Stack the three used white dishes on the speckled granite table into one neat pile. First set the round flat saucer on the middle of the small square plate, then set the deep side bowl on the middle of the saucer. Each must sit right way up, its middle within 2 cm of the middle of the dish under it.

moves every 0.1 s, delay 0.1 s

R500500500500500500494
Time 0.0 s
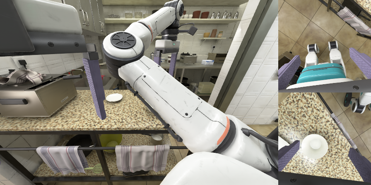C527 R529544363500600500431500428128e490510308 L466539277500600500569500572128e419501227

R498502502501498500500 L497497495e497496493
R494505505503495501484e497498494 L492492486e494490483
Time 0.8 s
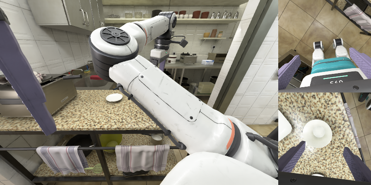C527 R520552371495599514452510413099e486509302 L456529259500600501569499572128e415490204

R498502502501499500500e495515506
R496504505502497500487e495514505 L498498496
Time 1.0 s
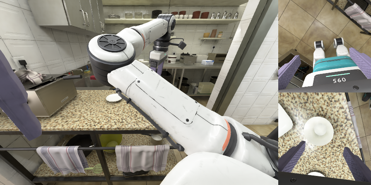C527 R519553372494599516454511412099e485512302 L455528257500600500569500572128e415488200

R488510510506491501500 L492492486
R482514515509486502475 L489489481
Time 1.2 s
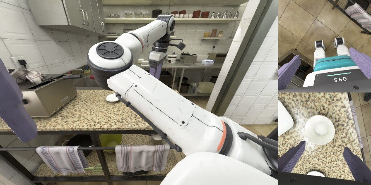C527 R518554373494598518457513411099e483515303 L454527256500600500569500572128e415488199

R479517517509484502500 L490492484
R480517518509484502475e492518500 L494495491
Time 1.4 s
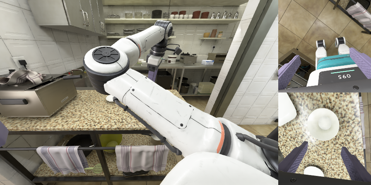C527 R513557377490597524467519407076e482517302 L452525252500600500569500572128e414488196

R480517518510483502500e491526503 L498498496
R479517517510483502487e493525504
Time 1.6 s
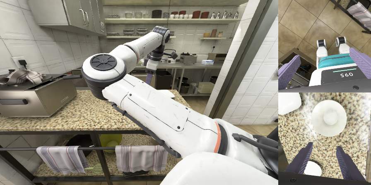C527 R509561381485595528479525406062e480520302 L451524250500600500569500572128e412489194

R479516517510484502500e494522502 L500500500
R479516517510484502487e495521502
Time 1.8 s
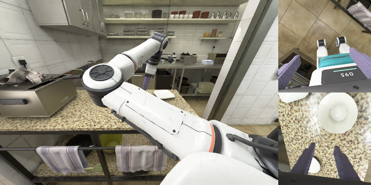C527 R504565384480592533491532406049e479526303 L451524250500600500569500572128e413489194

R479516517510484502500
R479517517510484502488
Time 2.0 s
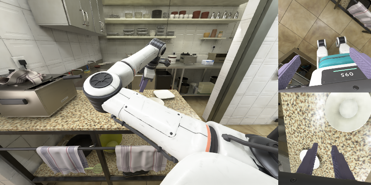C527 R499568388474589537502539408036e477531303 L451524250500600500569500572128e413489194

R479517516509484502500
R479516515509484502496
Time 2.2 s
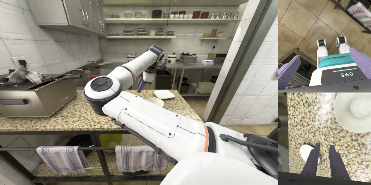C527 R495572392468586540512545412024e477533304 L451524250500600500569500572128e413489194

R479516515510484502500
R479516516510484502500
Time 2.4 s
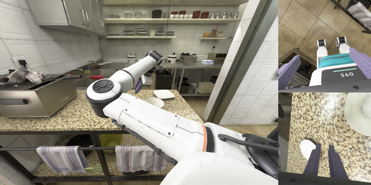C527 R490576395462583541522551417020e477536304 L451524250500600500569500572128e413489194

R479516515510484502500
R479517515510484502500
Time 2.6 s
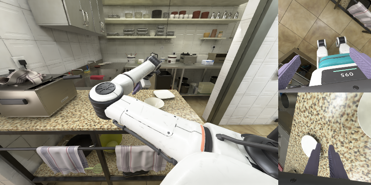C527 R485579398456579542531558424020e477538306 L451524250500600500569500572128e413489194

R479517514510484502500
R479516514509484502500
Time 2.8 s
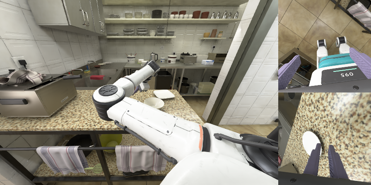C527 R480583401449575542539563433020e478541307 L451524250500600500569500572128e413489194

R479516514509484502500
R480517513510484502500
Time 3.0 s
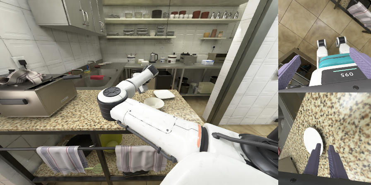C527 R476586404443572540546568443020e479544310 L451524250500600500569500572128e413489194

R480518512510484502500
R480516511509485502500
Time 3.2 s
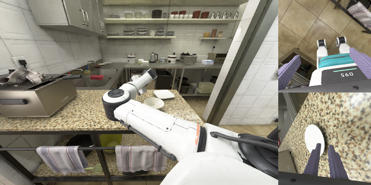C527 R471590407437568538551573454020e481547313 L451524250500600500569500572128e413489194

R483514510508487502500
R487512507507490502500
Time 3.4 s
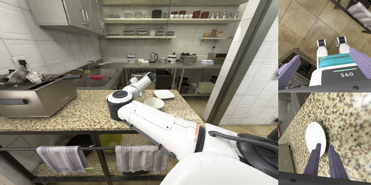C527 R467594409432565535555576465020e483550316 L451524250500600500569500572128e413489194

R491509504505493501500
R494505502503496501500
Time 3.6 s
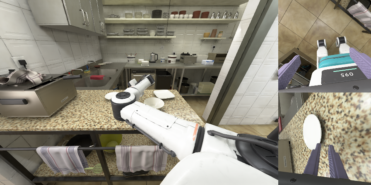C527 R464596411429563533556578472020e485552318 L451524250500600500569500572128e413489194

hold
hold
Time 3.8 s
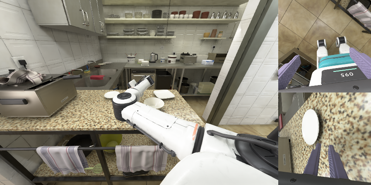C527 R463597411428562532556579475020e486553319 L451524250500600500569500572128e413489194

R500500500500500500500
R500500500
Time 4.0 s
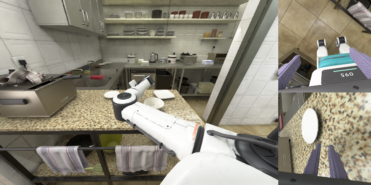C527 R463597411428561532556579475020e486553319 L451524250500600500569500572128e413489194

R497498504500501500500
R491494510500504500500
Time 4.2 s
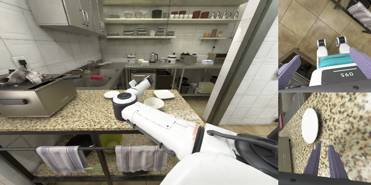C527 R463597411428562532556579475020e486553319 L451524250500600500569500572128e413489194

R484492517500507500500
R478492522500510500500
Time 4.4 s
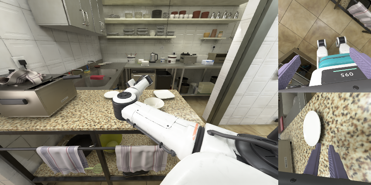C527 R461596414429561535555579473020e486552319 L451524250500600500569500572128e413489194

R478496522500510500500
R485504515500508500500
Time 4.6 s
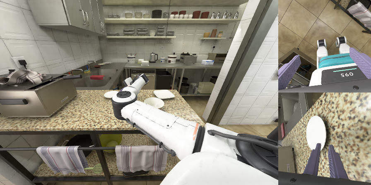C527 R455594419432562540553579469020e486551319 L451524250500600500569500572128e413489194

R493508508500505500500
hold
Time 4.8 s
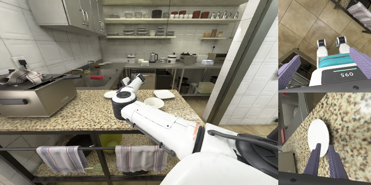C527 R453596422434562543552579466020e486552319 L451524250500600500569500572128e413489194

hold
hold
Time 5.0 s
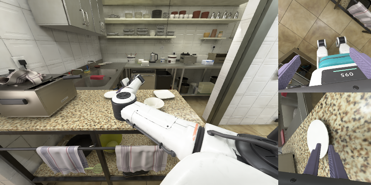C527 R452596422434562543551579465020e486552318 L451524250500600500569500572128e413489194

R497508501
R494514503
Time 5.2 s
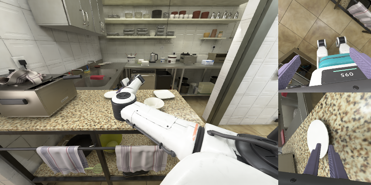C527 R452596422434562544551579466020e486552318 L451524250500600500569500572128e413489194

R492513505
R490508507
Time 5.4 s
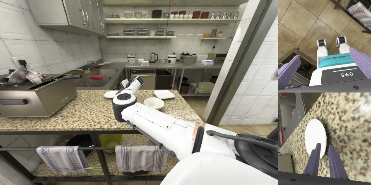C527 R451600423434562543551579465020e486554319 L451524250500600500569500572128e413489194

R488504508
R488502509
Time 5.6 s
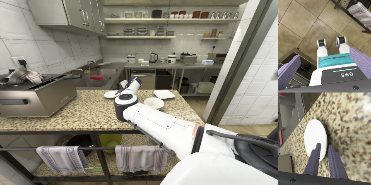C527 R448601424434562543551579465020e487555320 L451524250500600500569500572128e413489194

R493500506
hold
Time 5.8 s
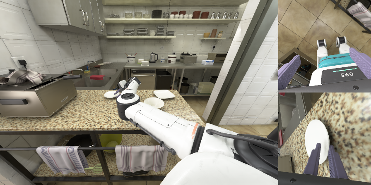C527 R446602426434562543551579465020e489555322 L451524250500600500569500572128e413489194

hold
R499499500501500500480
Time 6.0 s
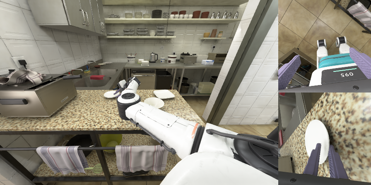C527 R446602426434562543551579465020e489555322 L451524250500600500569500572128e413489194

hold
hold
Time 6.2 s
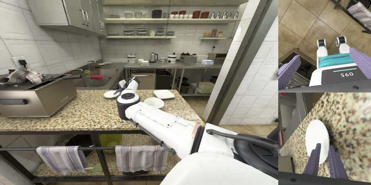C527 R445601426434561544551579466020e489555322 L451524250500600500569500572128e413489194

hold
R500501500
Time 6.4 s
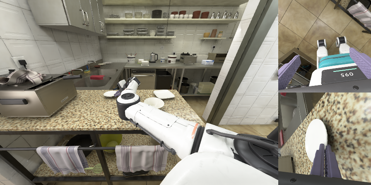C527 R445601426434561544551579467003e489555322 L451524250500600500569500572128e413489194

hold
hold
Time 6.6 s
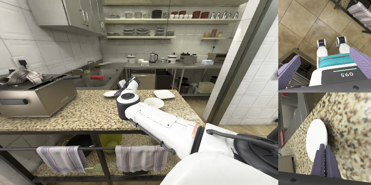C527 R445601427434561544551580467003e489555322 L451524250500600500569500572128e412489194

hold
R501499500
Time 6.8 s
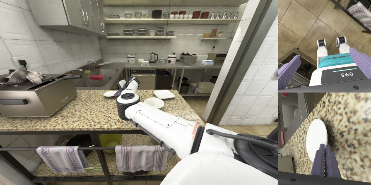C527 R445601427434560544551580467003e489555322 L451524250500600500569500572128e412489194

R501494500
R501486500
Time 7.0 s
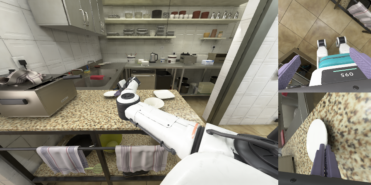C527 R445600426434561544551579467003e489555322 L451524250500600500569500572128e413489194

R500479500
R499479500
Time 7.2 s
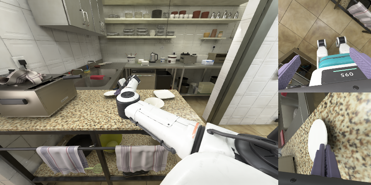C527 R446597426435562544551579466002e489553322 L451524250500600500569500572128e413489194

R499485500
R500491500
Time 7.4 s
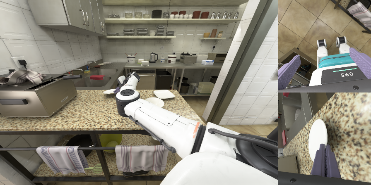C527 R445593426435562544552578466002e489551322 L451524250500600500569500572128e413489194

hold
hold
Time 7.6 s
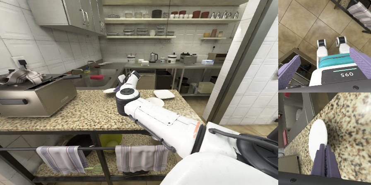C527 R446592426435562544551579466002e488550322 L451524250500600500569500572128e413489194

hold
R509498500
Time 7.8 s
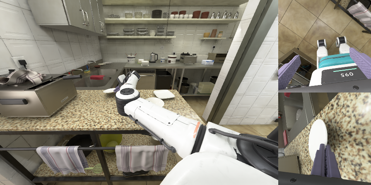C527 R446591426435562544551579466002e488550322 L451524250500600500569500572128e413489194

R521495500500501501500
R534493500501502501500
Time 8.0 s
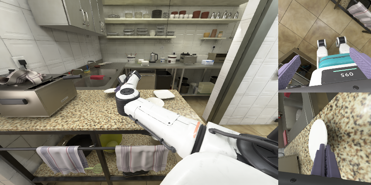C527 R448591426435562544551579466002e489550322 L451524250500600500569500572128e413489194

R542493499501502501500
R548494498500502501500
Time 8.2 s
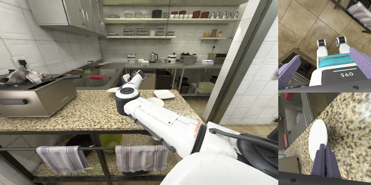C527 R456590426435561545550579466002e488549321 L451524250500600500569500572128e413489194

R552494499500502501500
R554494499501502500500
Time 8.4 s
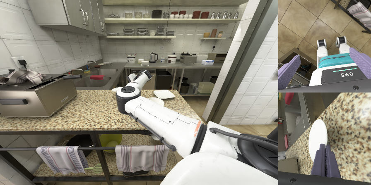C527 R467588426435560546549580465002e489548322 L451524250500600500569500572128e413489194

R555495499501502500500
R554496499500502501500
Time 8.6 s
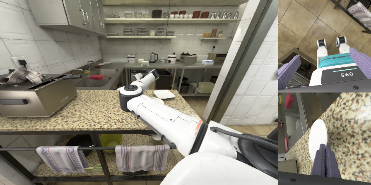C527 R479587426436560548548580465002e491548324 L451524250500600500569500572128e413489194

R554496499500502501500
R555496499501503501500
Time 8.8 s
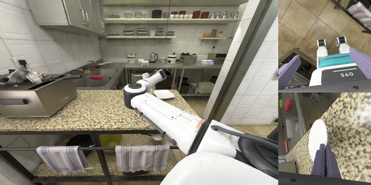C527 R491586426436559549547580464002e494547327 L451524250500600500569500572128e413489194

R555497499e524491516
R554498499501502501500e526490516 Le502499498
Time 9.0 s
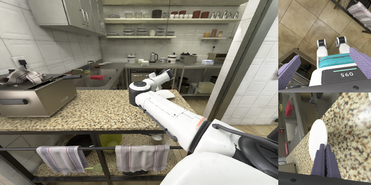C527 R503585426437559551546581464002e499546331 L451524250500600500569500572128e413488194

R553498499500503501500e529487516
R554498499e532486515
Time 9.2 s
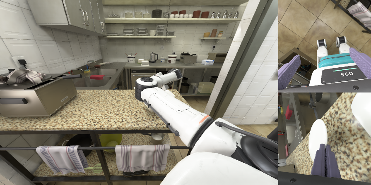C527 R515585426437558552545581463002e505544334 L451523250500600500569500572128e413489194

R554500498501502500500e533491514
R554500499501503501500e536490513
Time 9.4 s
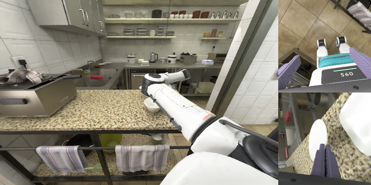C527 R526585426438558553544581462002e512541338 L451523250500600500569500572128e413488193

R553501499501503501500e537492511
R553504498501502500500
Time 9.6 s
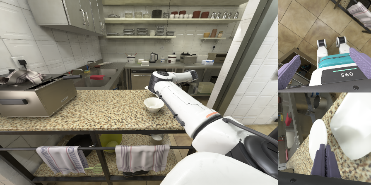C527 R538585425438557554542582462002e519539341 L451524250500600500569500572128e413488193

R552507498501503501500
R545511500
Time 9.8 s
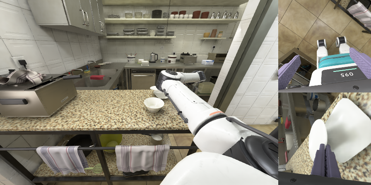C527 R550586425439557555542582462002e528539343 L451524250500600500569500572128e413488193

R533516500501502500500
R518519499
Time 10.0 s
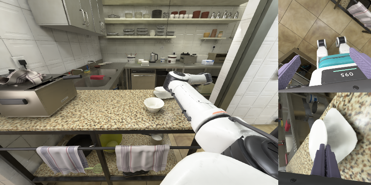C527 R559589425439556557541583461002e536540345 L451524250500600500569500572128e413488193

R505519500
R501515500
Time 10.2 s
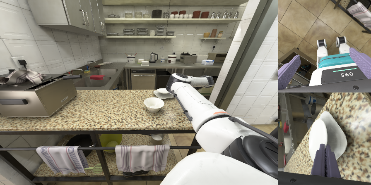C527 R562594425440556557541583462002e540543345 L451524250500600500569500572128e413488193

R500510500500500500514
R500505500500500501513
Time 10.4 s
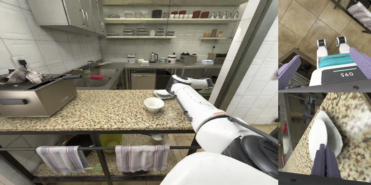C527 R562597425440556557541583461002e540544345 L451524250500600500569500572128e413488193

R499503500
R500501500500500500500
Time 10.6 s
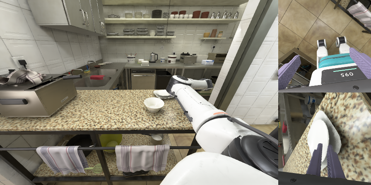C527 R562598425440556557540583461016e541545346 L451524250500600500569500572128e413488193

R500500500
hold
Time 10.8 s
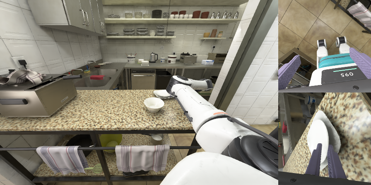C527 R562598425440556557540583461015e541545346 L451524250500600500569500572128e413488193

hold
hold
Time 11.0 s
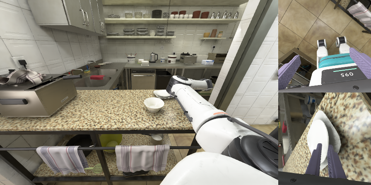C527 R562598425440556557540583461015e541545346 L451524250500600500569500572128e413488193

hold
R503498497
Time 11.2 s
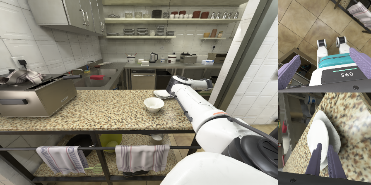C527 R562598425440556557540583461015e541545346 L451524250500600500569500572128e413488193

R507496493
R513492487
